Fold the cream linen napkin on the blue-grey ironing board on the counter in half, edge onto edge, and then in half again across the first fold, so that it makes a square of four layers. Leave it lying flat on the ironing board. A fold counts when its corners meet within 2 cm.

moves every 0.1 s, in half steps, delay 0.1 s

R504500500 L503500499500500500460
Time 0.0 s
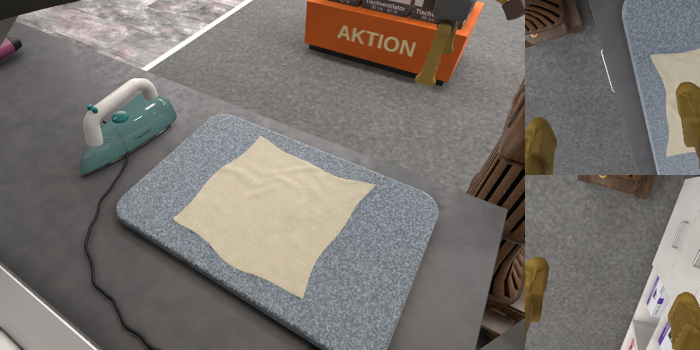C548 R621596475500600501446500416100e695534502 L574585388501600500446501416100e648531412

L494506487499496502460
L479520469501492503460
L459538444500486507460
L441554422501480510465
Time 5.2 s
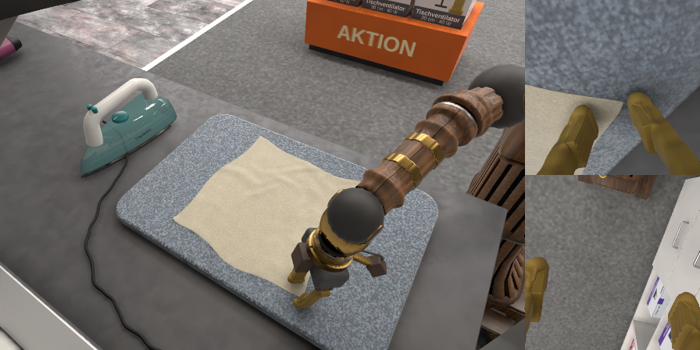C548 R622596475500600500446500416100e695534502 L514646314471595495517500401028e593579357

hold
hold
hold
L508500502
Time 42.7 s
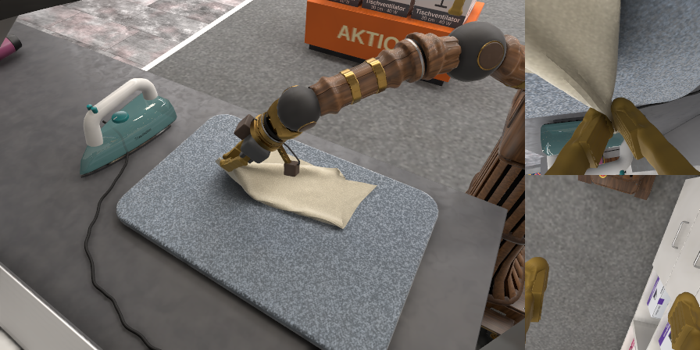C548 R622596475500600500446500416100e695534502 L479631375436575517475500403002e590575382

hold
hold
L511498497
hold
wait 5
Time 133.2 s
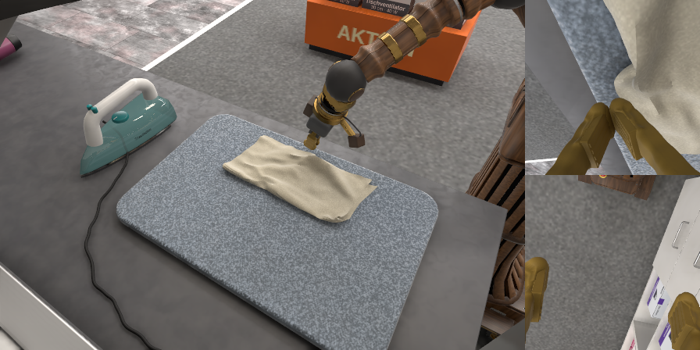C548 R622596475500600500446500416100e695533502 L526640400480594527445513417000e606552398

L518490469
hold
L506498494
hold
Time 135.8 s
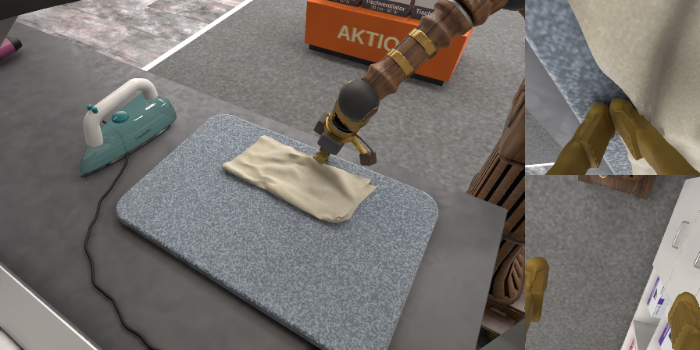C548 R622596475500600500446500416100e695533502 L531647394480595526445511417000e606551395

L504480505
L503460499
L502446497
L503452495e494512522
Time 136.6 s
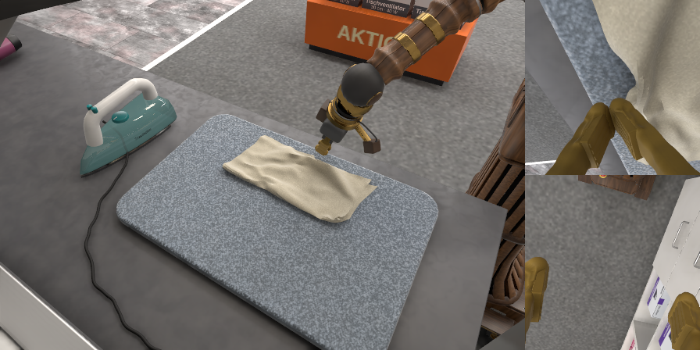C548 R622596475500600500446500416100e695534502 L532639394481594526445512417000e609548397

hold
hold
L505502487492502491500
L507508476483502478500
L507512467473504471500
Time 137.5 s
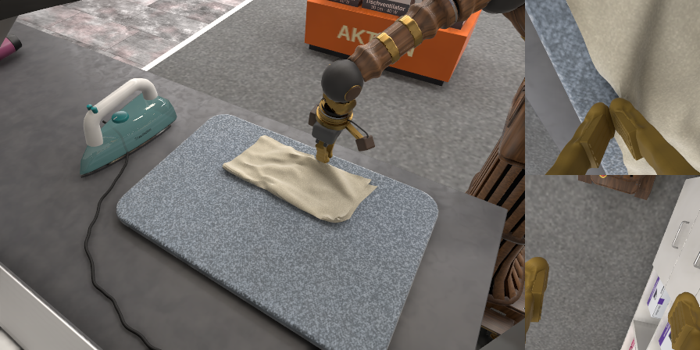C548 R622596475500600500446500416100e695534502 L532642389498599513445509417000e604555401

L498514487
L498514487
L496516486
L498516487
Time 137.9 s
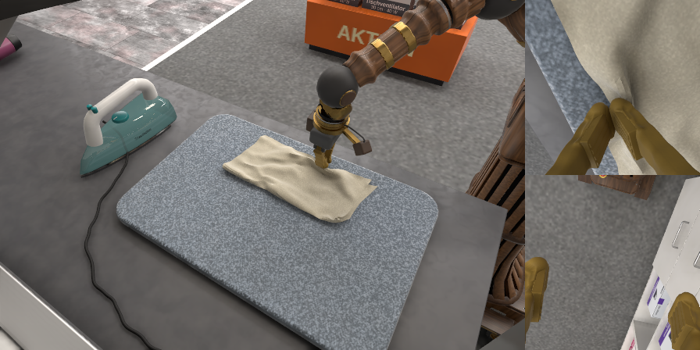C548 R622596475500600500446500416100e695534502 L532644388499599511445509417000e602558401

L499518490
L500514493
L502512497
hold
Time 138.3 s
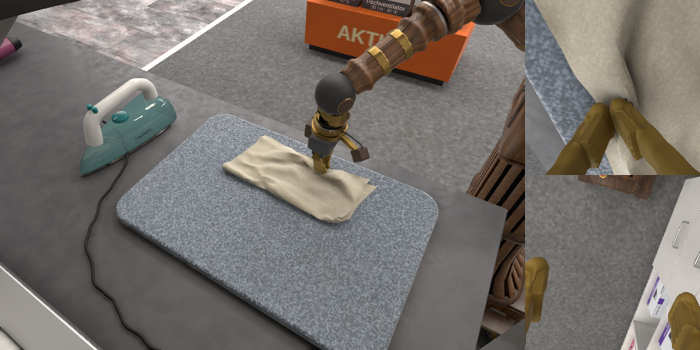C548 R622596475500600500446500416100e695534502 L531647386499599511445509417000e600559400

L505504503
L509504508
L514502512
L515502518
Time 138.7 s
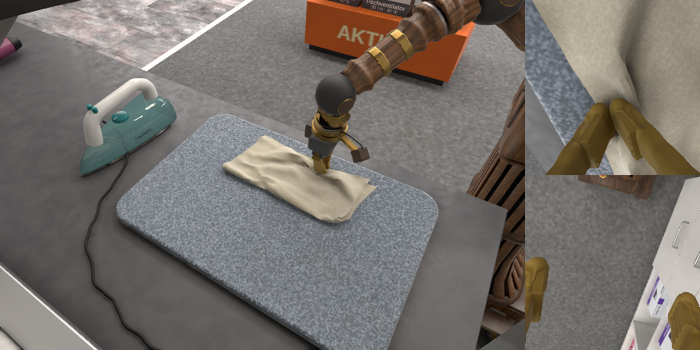C548 R622596475500600500446500416100e695534502 L531647387499599511445509417000e600559400

L515502518
L513502514
hold
L507492504
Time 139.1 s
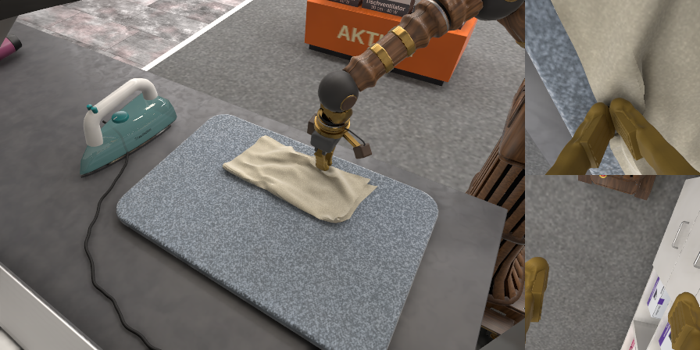C548 R622596475500600500446500416100e695534502 L533647389499599511445509417000e601558402

L506480501
L505460499e491516511
L503444495
L503450495
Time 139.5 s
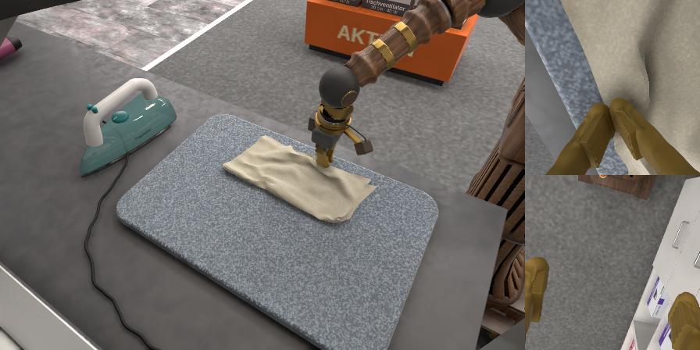C548 R622596475500600500446500416100e695534502 L533644390499599511445509417000e602557402

hold
L504486498
hold
hold
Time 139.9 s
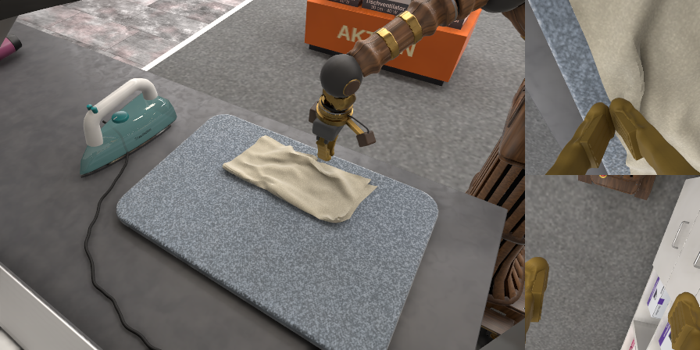C548 R622596475500600500446500416100e695534502 L533640389499599511445509417000e604555402

hold
L485498510501498510500
L463496520502496520500
L436496535503496532500
L419494543505494540500
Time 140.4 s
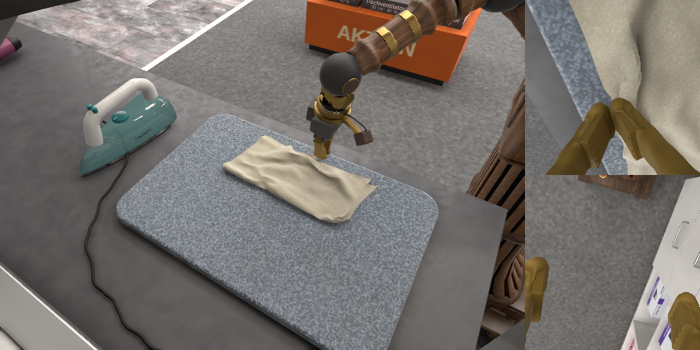C548 R622596475500600500446500416100e695534502 L530639391494599512445507417000e604555403

L408494551505494547500
L402492554506492550500e477542524
L399492555507492552500e475548527
L400494553507492552500
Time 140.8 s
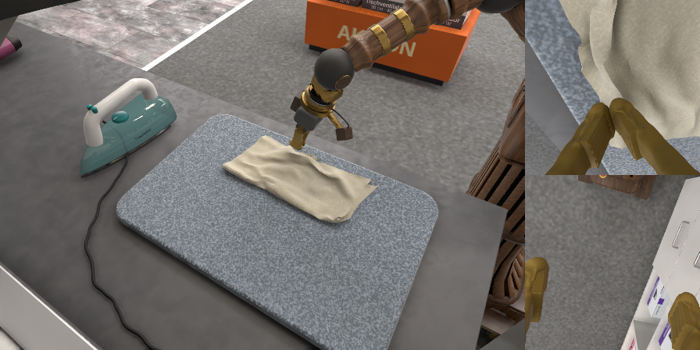C548 R622596475500600500446500416100e695533502 L515639399471595514448496415000e604556404

L406510550506492550500
L418526545504494544500
L443538531504494533500
L465540517
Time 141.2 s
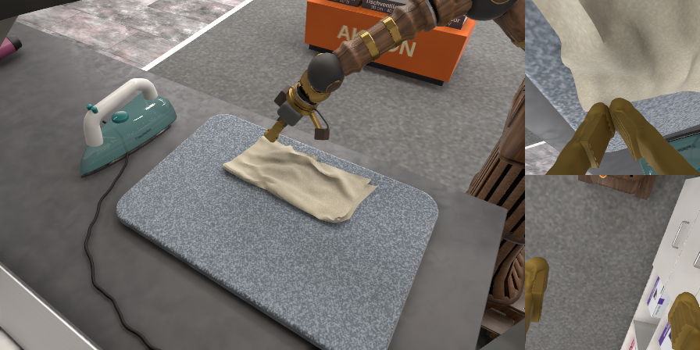C548 R622596475500600500446500416100e695533502 L501641407449585515453486413000e601560406

L484532507
L496522500
L501512498
hold
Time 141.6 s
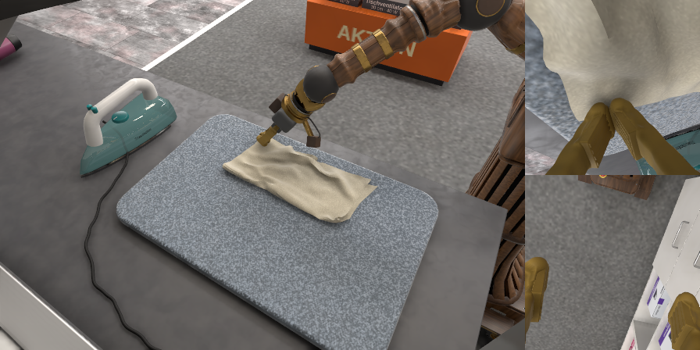C548 R622596475500600500446500416100e695533502 L497646409444581515455485412000e599564405

L499502495
L491502495500500500500
L487502495
L485502494
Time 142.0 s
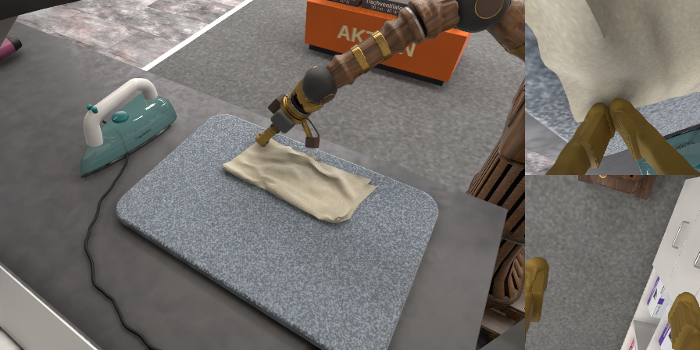C548 R622596475500600500446500416100e695533502 L496646409443581515455485412000e598565405

L490502494
hold
L500494496
L504484493
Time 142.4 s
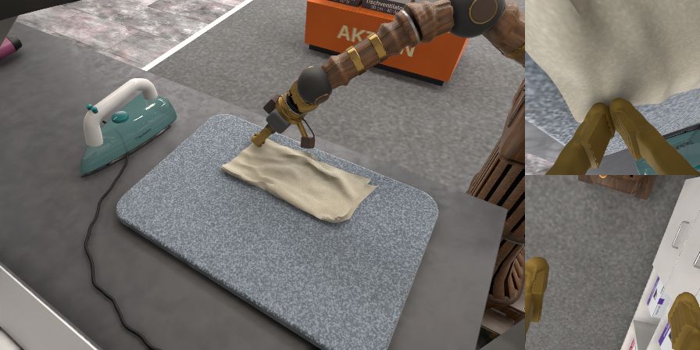C548 R622596475500600500446500416100e695533502 L494646409444581515455485412000e597567405

L511462485
L519442479
L519446479
hold
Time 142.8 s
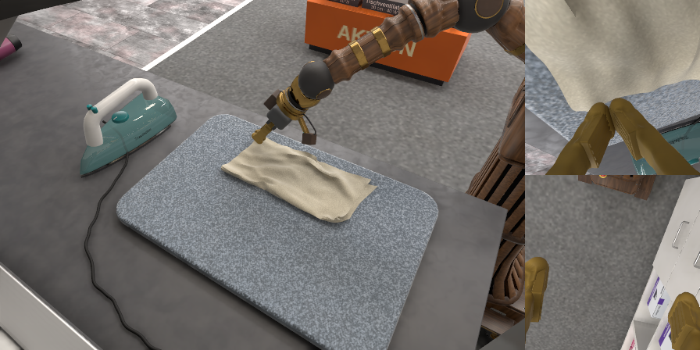C548 R622596475500600500446500416100e695533502 L495641407443581515455484412000e598565405

hold
hold
hold
L506496497
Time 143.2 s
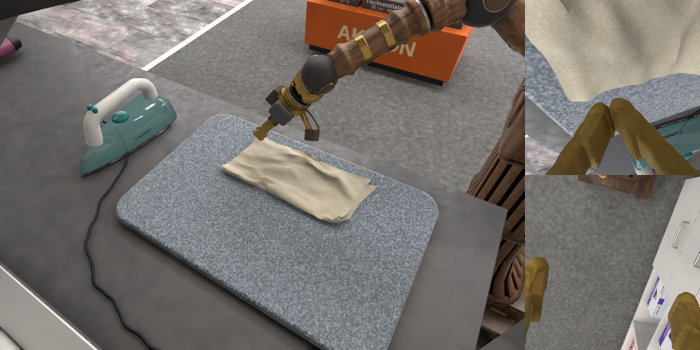C548 R622596475500600500446500416100e695533502 L495638406444581515455484412000e599562404

L507494495500500500536
L516484480501492494500
L529474461503486488500
L549472431503476479500e497516517
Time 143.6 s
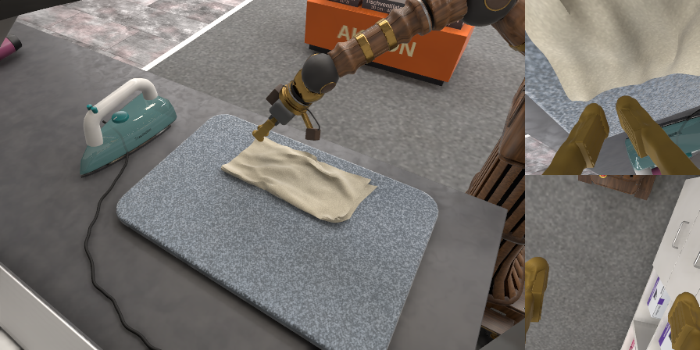C548 R622596475500600500446500416100e695533502 L496637405445582514456485412018e600562404

L566478406503468471500
L578488390503462467500
L582494383504460465500
L584498380504460465500
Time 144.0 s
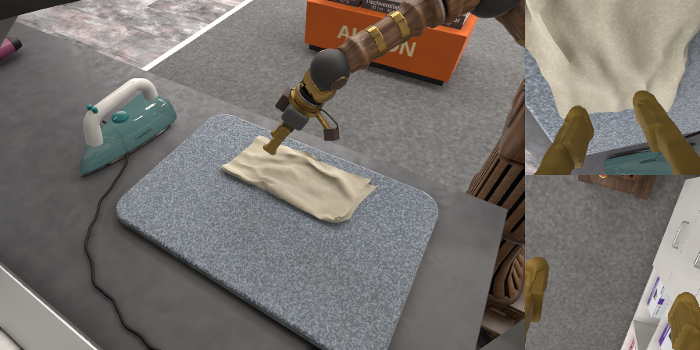C548 R622596475500600500446500416100e695534502 L505634392455589507469492405036e602559405

L586500379503458463500
L586500379503458463500e475528479
L586500379503458463500e471532474
L586502379503460463500e468534468
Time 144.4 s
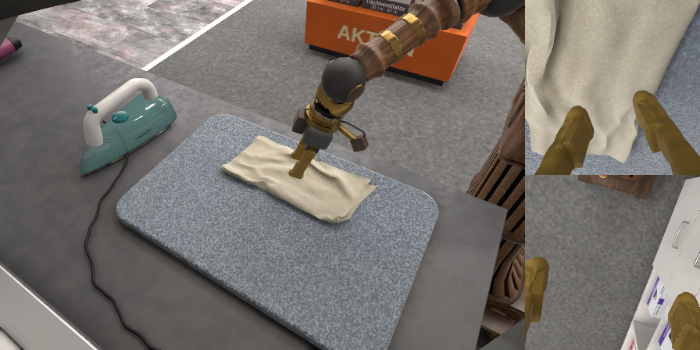C548 R622596475500600500446500416100e695534502 L517634374471596502489498401036e603556401

L585504381502460464500e466536459
L579510391503464467500e464540458
L570516404504466470500
L557520425502474476500
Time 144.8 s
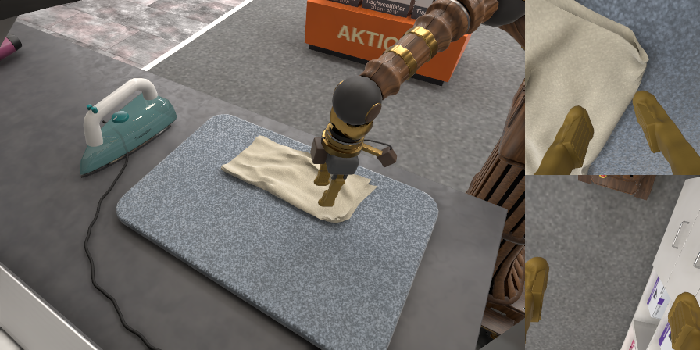C548 R622596475500600500446500416100e695534502 L530635357489599499509500400036e601557395

L542520443501480482500
L527514465500488488500
hold
hold
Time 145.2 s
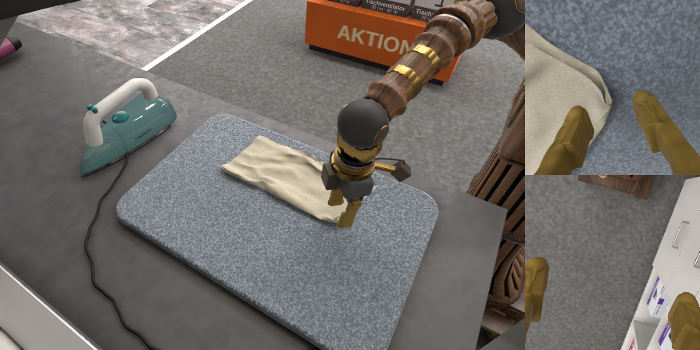C548 R622596475500600500446500416100e695534502 L535638348499600500520500402036e598560389

hold
hold
L505518499
L505536499501498498500
L505546499
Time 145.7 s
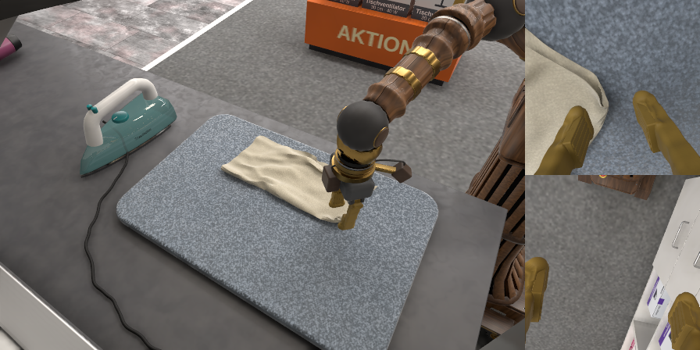C548 R622596475500600500446500416100e695534502 L536639348500600499520500402036e598561389

L504544498
L504534498
L503524499
hold
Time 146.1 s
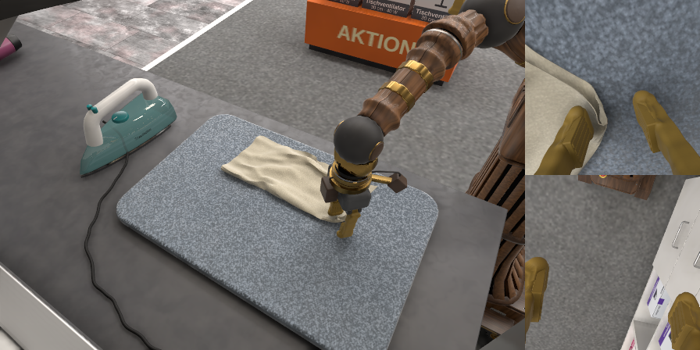C548 R622596475500600500446500416100e695534502 L536646348501600500521500402036e596564388

hold
hold
hold
L502506504
L502506508499502502491
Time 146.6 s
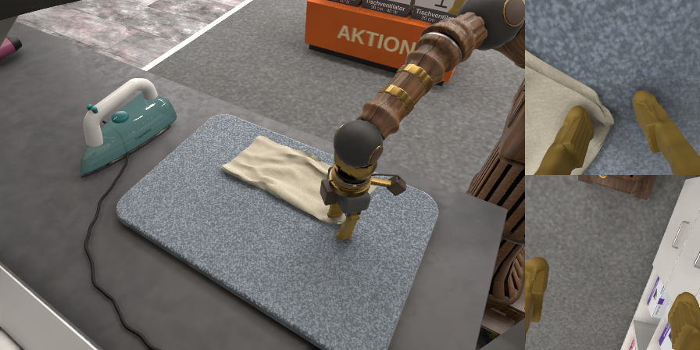C548 R622596475500600500446500416100e695534502 L536647348500600500521500402036e595564388

L500506512
L500506516499502502481
L501508514
L501506514500500500483
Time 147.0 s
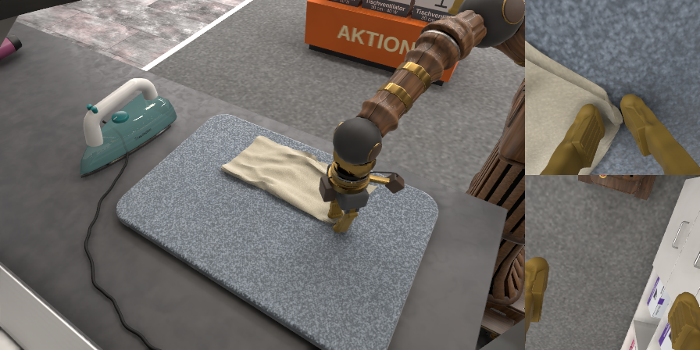C548 R622596476500600500446500416100e695534502 L535647350499600500521500402016e596564389

L501508514
L501506510
hold
hold
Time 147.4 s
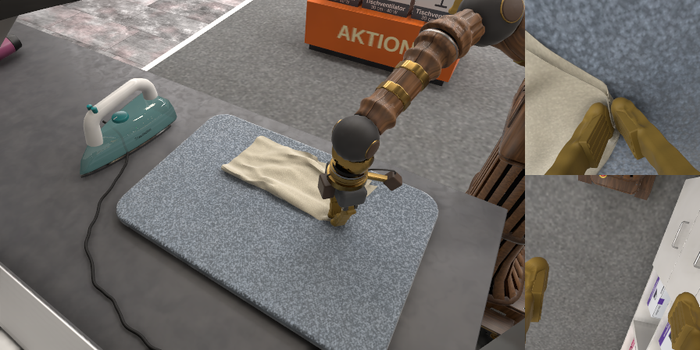C548 R622596475500600500446500416100e695534502 L535648352499600500521500402002e596564390

hold
hold
L498486520
L496466539499500497500e493520535
L488446569
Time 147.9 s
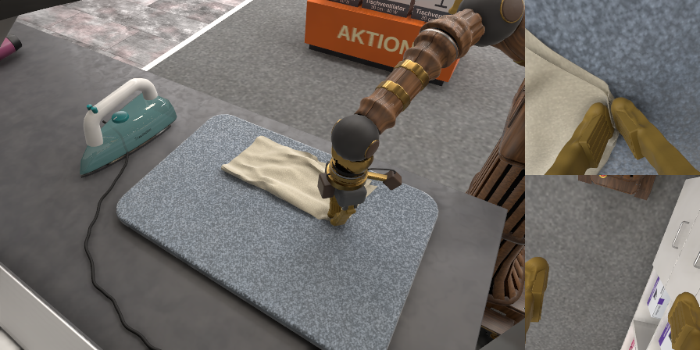C548 R622596475500600500446500416100e695534502 L535648352499600500521500402002e596564391

L484434592498498499500
L482446607500492500500
L481464609500484500500
L483482601501472498500
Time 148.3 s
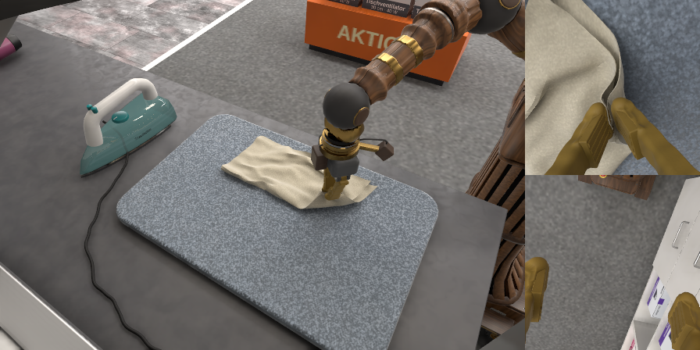C548 R622596475500600500446500416100e695534502 L532639365500600499522499402002e598562399

L485492590500460500500
L488496581502452501500
L488500576502448501500
L481500570502446501500
